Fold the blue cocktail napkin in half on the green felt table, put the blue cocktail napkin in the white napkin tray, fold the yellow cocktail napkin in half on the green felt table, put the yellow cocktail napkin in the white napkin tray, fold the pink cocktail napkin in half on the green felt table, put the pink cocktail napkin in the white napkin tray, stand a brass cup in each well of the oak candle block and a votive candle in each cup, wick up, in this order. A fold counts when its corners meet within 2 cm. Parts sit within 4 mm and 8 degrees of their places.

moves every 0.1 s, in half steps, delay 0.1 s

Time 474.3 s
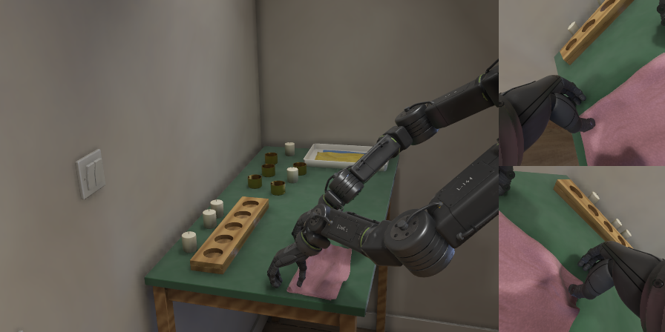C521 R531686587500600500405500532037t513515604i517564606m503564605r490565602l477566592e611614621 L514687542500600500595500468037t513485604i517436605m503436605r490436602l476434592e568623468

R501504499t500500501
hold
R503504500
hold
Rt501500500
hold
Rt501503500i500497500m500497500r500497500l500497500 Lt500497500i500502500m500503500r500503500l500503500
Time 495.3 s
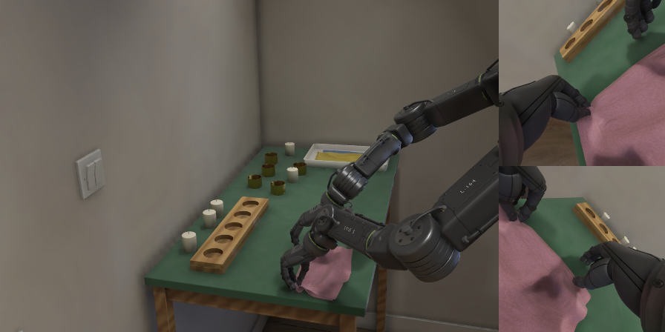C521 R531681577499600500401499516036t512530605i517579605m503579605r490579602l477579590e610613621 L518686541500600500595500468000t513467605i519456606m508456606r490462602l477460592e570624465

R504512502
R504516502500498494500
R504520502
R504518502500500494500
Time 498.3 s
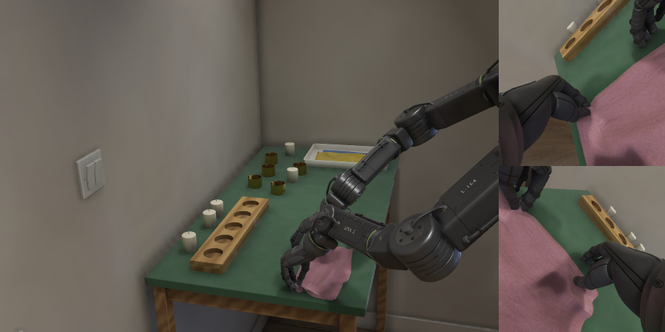C521 R532686577503600500401503515036t511531605i517579605m503581604r490579602l477579590e609615619 L518686541500600500595500468000t513467605i519456606m508456606r490462602l477460592e570624465

Ri500487500m500490501r499488500
Rm499493503r498490501
Rr499491501
Rm499494503r500492501
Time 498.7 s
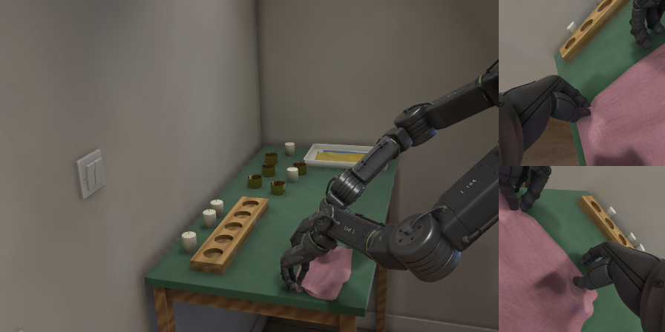C521 R532686577503600500401503515030t512531605i517567605m502579606r488568602l477579590e609615618 L518686541500600500595500468000t513467605i519456606m508456606r490462602l477460592e570624465

Rm499493502r500491500
Rm499492502r501491500
Rr501491499
Rm500493501r501493499
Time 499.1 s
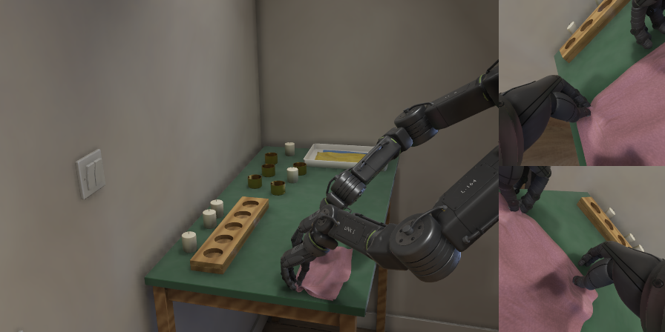C521 R532686577502600500401502515028t512531605i517566605m502578608r489558603l477579590e609615619 L518686541500600500595500468000t513467605i519456606m508456606r490462602l477460592e570624465

hold
Rr500498500
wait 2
R507510502499502499500
R508510500500502503500
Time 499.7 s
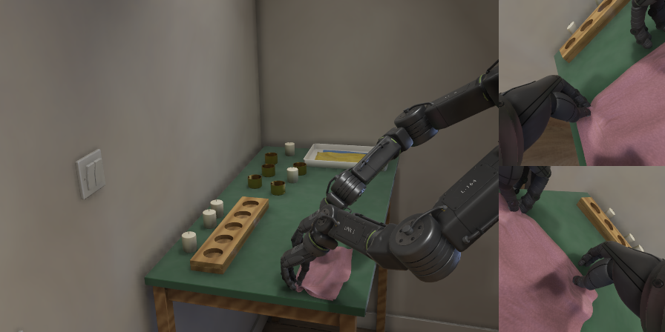C521 R532686577502600500401502515028t512531605i517566605m502577608r490552602l477579590e609615619 L518686541500600500595500468000t513467605i519456606m508456606r490462602l477460592e570624465

R508512500500502506500
R508512500500502506500
R507510502
hold
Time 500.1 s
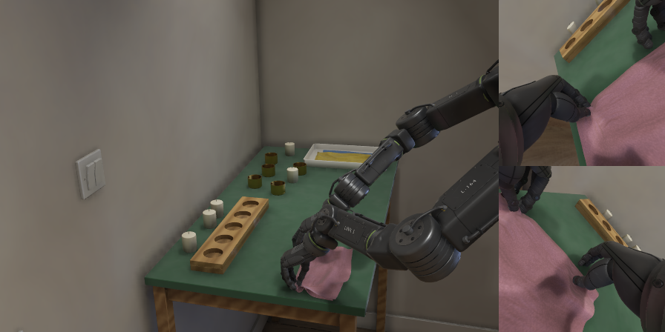C521 R532686577497600501401497515028t512531605i517566605m502578608r490552602l477579590e611616619 L518686541500600500595500468000t513467605i519456606m508456606r490462602l477460592e570624465

hold
Rm499493501
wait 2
Ri500508500m501494499r500508500l500497501
Rm501495499r501509501
Rr500510501
Rr500510500
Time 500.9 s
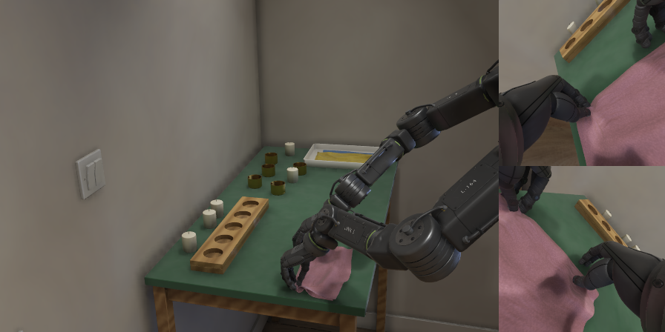C521 R532686577497600500401497516030t513532604i517572605m503577608r490558603l477575592e611616619 L518686541500600500595500468000t513467605i519456606m508456606r490462602l477460592e570624465

Rm501495499r500509500
Rr500509499
R503508500500500500500r500508499
Rm500498499
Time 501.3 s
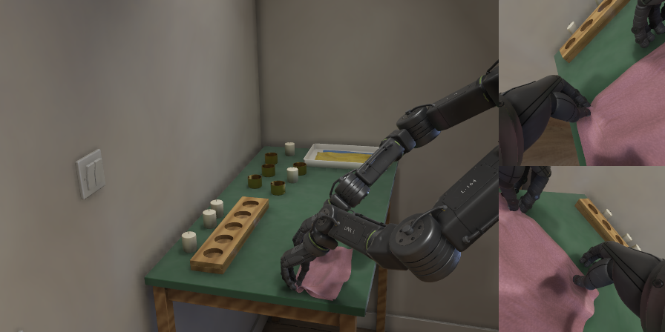C521 R532686577498600500401498516028t513533604i517574605m504573607r490569603l477574592e611616619 L518686541500600500595500468000t513467605i519456606m508456606r490462602l477460592e570624465

hold
hold
hold
R501506501
hold
hold
R503504500
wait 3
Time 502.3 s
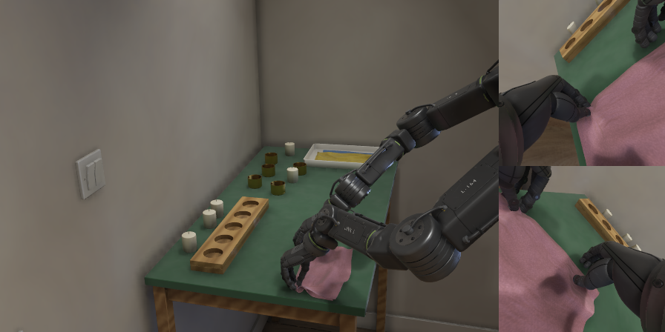C521 R532686577497600500401497516027t513533604i517574605m504571606r490575602l477575592e611616619 L518686541500600500595500468000t513467605i519456606m508456606r490462602l477460592e570624465

R501506501
hold
R499504501
R494504503
R493506504
R491506505
R493506504
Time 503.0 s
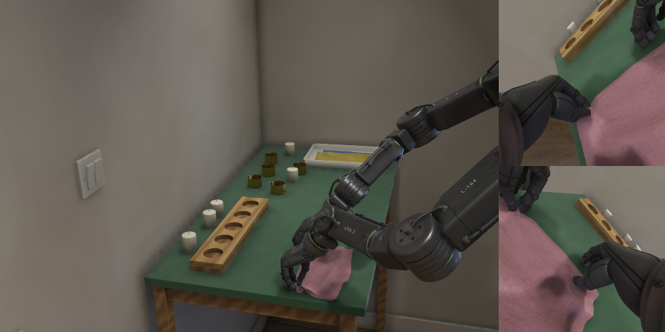C521 R532686577498600500401498516030t513530605i517574605m504571606r490575602l477575592e611616619 L518686541500600500595500468000t513467605i519456606m508456606r490462602l477460592e570624465

hold
R497504503
hold
hold
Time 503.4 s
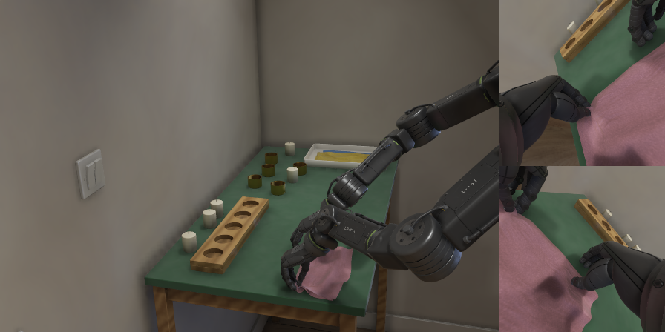C521 R531686578498600500401498516032t513528605i517574605m504571606r490575602l477575592e610616619 L518686541500600500595500468000t513467605i519456606m508456606r490462602l477460592e570624465

hold
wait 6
R497504503
R494504503
R490504504
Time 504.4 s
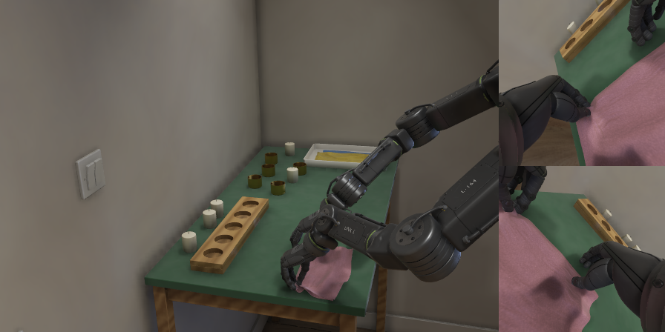C521 R530686578498600500401498516031t513529605i517574605m504571606r490575602l477575592e610616619 L518686541500600500595500468000t513467605i519456606m508456606r490462602l477460592e570624465

R488504505
R491504505
R493504504
hold
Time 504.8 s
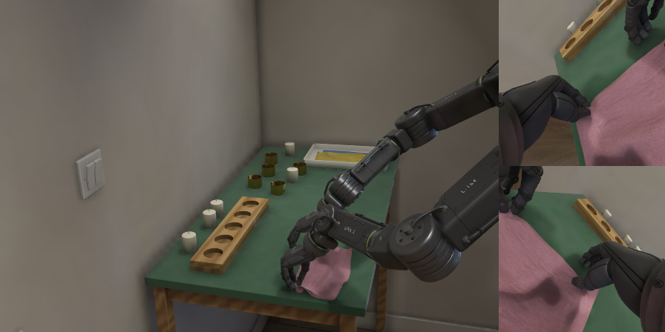C521 R529686578498600500401498516031t513529605i517574605m504571606r490575602l477575592e609616618 L518686541500600500595500468000t513467605i519456606m508456606r490462602l477460592e570624465

hold
hold
hold
hold
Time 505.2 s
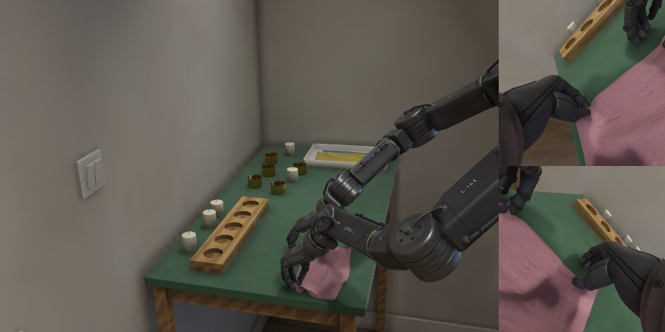C521 R528686579498600500401498516031t513529605i517574605m504571606r490575602l477575592e609615618 L518686541500600500595500468000t513467605i519456606m508456606r490462602l477460592e570624465

R501496501
R503494500
R510492499500500497500
R517492495
R523494495500500494500
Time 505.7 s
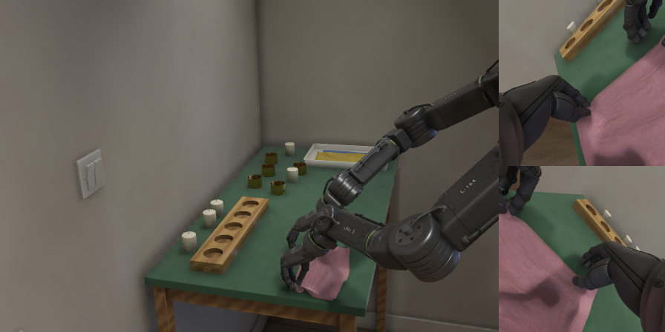C521 R528686579498600500401498516029t513531605i517574605m504571606r490575602l477575592e609615618 L518686541500600500595500468000t513467605i519456606m508456606r490462602l477460592e570624465

R524496494500500494500
R521498494
R517500495499500496500
R512500495
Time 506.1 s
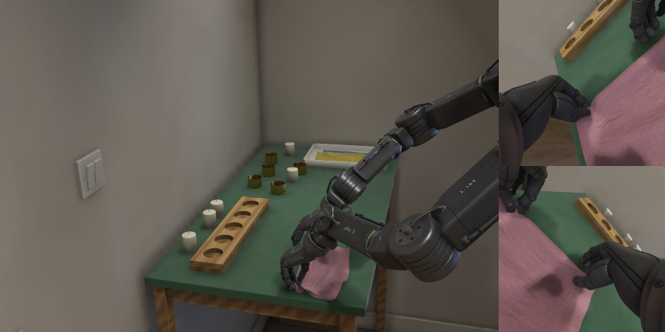C521 R532685578501600500401501516029t512531605i517574605m504571606r490575602l477575592e610615619 L518686541500600500595500468000t513467605i519456606m508456606r490462602l477460592e570624465

hold
hold
hold
Ri500494500m500490499r500493500l497504499
Ri500488500r500489500
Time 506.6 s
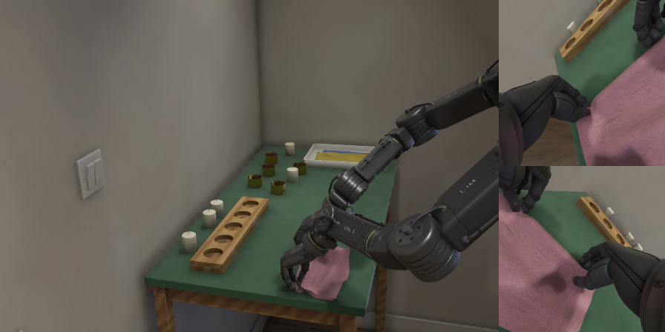C521 R533685577502600500401502516029t512531605i517574605m504571606r490575602l477575592e611615620 L518686541500600500595500468000t513467605i519456606m508456606r490462602l477460592e570624465

Rm500492500r500489500l498503499
Rm500498500
hold
hold
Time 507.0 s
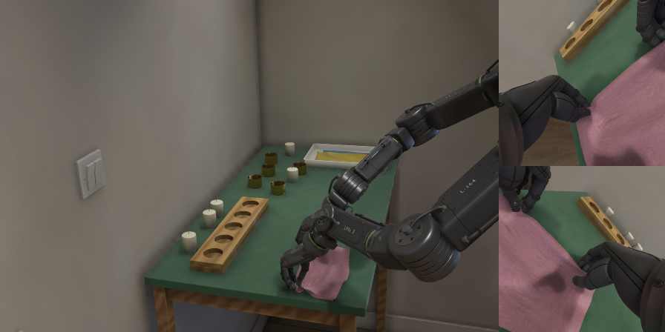C521 R533685577502600500401502516019t512531605i517563605m504562605r490563602l474578591e611615620 L518686541500600500595500468000t513467605i519456606m508456606r490462602l477460592e570624465

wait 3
R503500500
R504504499
R504506499
R503506497
R503502497500498500500
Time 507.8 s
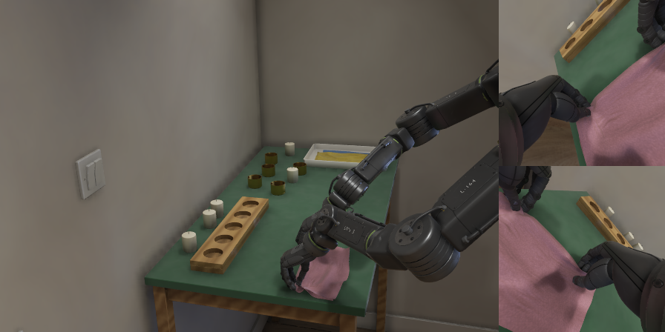C521 R533686577502600500401502516018t512531605i517562605m504562605r490562602l475578591e611615620 L518686541500600500595500468000t513467605i519456606m508456606r490462602l477460592e570624465

hold
hold
hold
R501500499
R501504499
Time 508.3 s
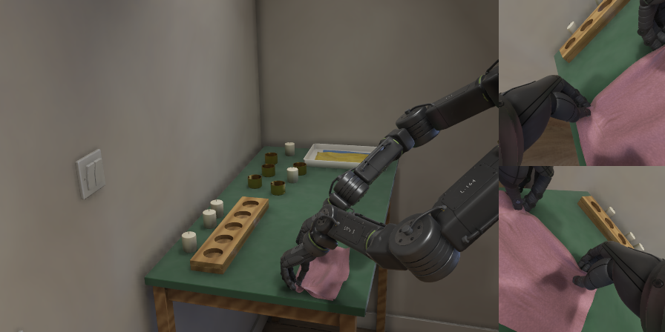C521 R534686577502600500401502515018t512531605i517562605m504562605r490562602l475578591e611616620 L518686541500600500595500468000t513467605i519456606m508456606r490462602l477460592e570624465

R501508499
R503508500
R503510500
Ri501500500
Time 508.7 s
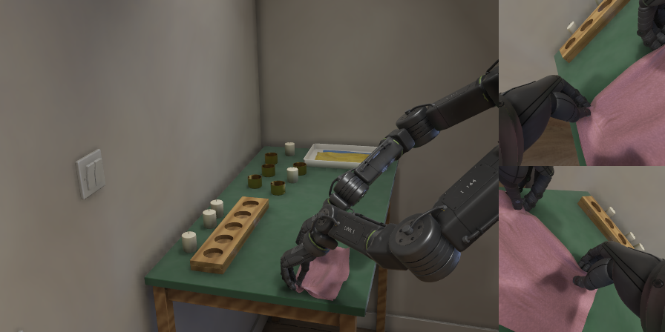C521 R533686577502600500401502515018t512531605i517562605m504562605r490562602l475578591e611616619 L518686541500600500595500468000t513467605i519456606m508456606r490462602l477460592e570624465

R503508500
R503506500i502500500
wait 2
Ri500499500
Ri498499500
Ri497499500
Ri497499500
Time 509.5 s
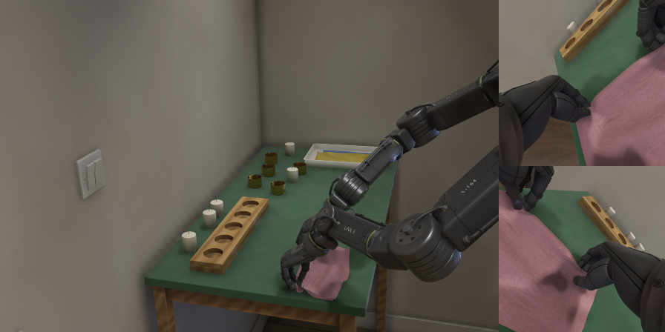C521 R533686577502600500401502515018t512531604i518562605m504562605r490562602l475578591e611616619 L518686541500600500595500468000t513467605i519456606m508456606r490462602l477460592e570624465

Ri497499500
Ri499499500
Ri501500500
Ri503500500
Ri504501500
R503508500501502501500i504501500
R503508500503502506500i504501500
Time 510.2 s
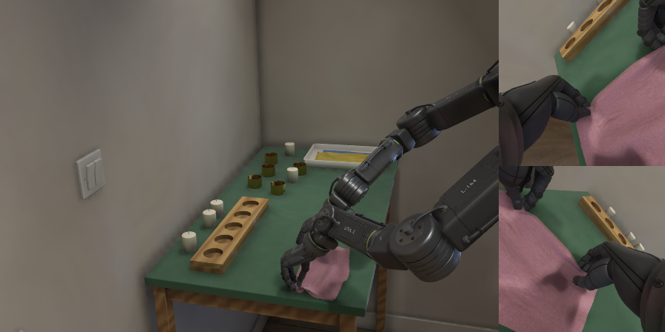C521 R533687577502600500401502515018t512531604i518562605m504562605r490562602l475578591e611616619 L518686541500600500595500468000t513467605i519456606m508456606r490462602l477460592e570624465

R504510499502502509500i501501500
R503510500502500509500i498500500
Ri497499500
R501510501500500503500
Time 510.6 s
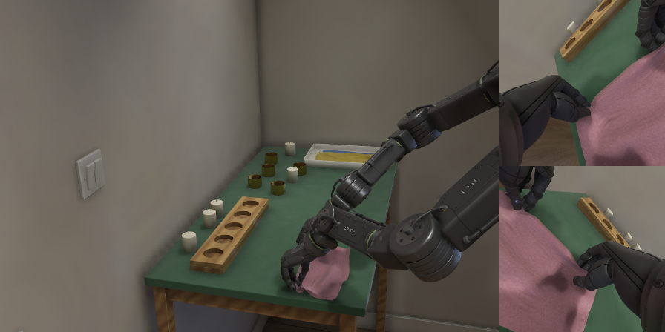C521 R534686577498600501401498516019t511531604i520563605m504562605r490562602l475578591e612617619 L518686541500600500595500468000t513467605i519456606m508456606r490462602l477460592e570624465

hold
Ri499500500
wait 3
Ri500493500m500492500r500492500
Ri501494501m499494502r499493501
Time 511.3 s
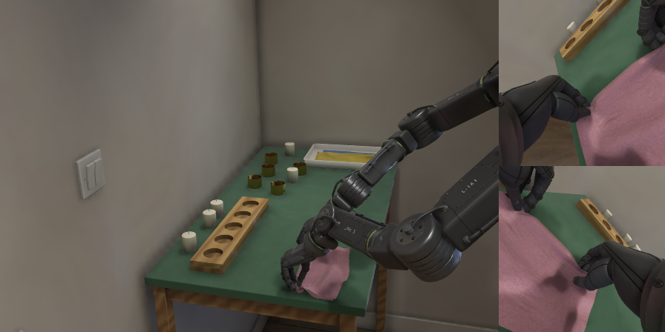C521 R534686577497600500401497516018t511531604i517562605m504562605r490562602l475578591e612617619 L518686541500600500595500468000t513467605i519456606m508456606r490462602l477460592e570624465

Ri501494501m500493501r499493501
Ri500493500m500492500r500492500
R504512502i499491499
Ri499491499
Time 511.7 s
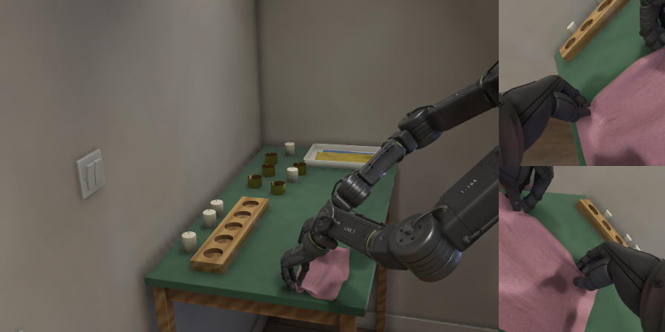C521 R533686577497600501401497516014t511530605i518557607m503555607r489552603l475578591e612617619 L518686541500600500595500468000t513467605i519456606m508456606r490462602l477460592e570624465

hold
hold
hold
R507510502t501505500i500493500m500497499r500494500l502495501
R510508502
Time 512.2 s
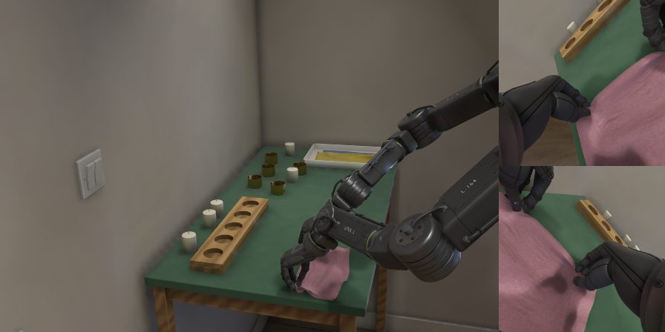C521 R533686577496600501401496515009t511530605i517550606m503554607r490549602l475578591e612617619 L518686541500600500595500468000t513467605i519456606m508456606r490462602l477460592e570624465

R511508500t501506500i500492499r500494500l502495501
R511506500t501506499i500495498r500494499l501495500
R510506499t501507499i500496498r500495500l500495500
Rt501508497i499490497m500496498r500498500l500493500
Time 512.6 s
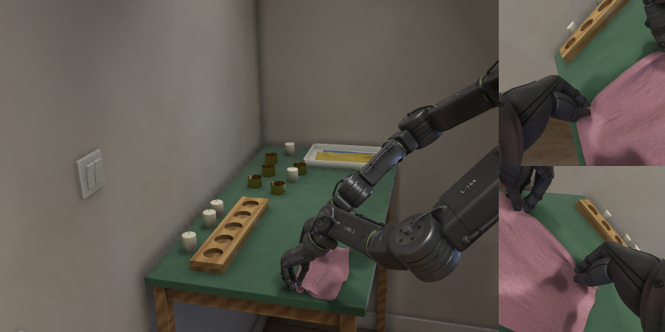C521 R534686577496600501401496516002t512535605i518548607m503553606r490542602l477572592e613617620 L518686541500600500595500468000t513467605i519456606m507456606r490462602l477460592e570624465

Rt502518492i499485494m500492497l500489500
Rt504527484i498480491m501489496l500485500
Rt505527483i497479490m501492497l500483500
Rt505522486m501492497r500499500l500483500
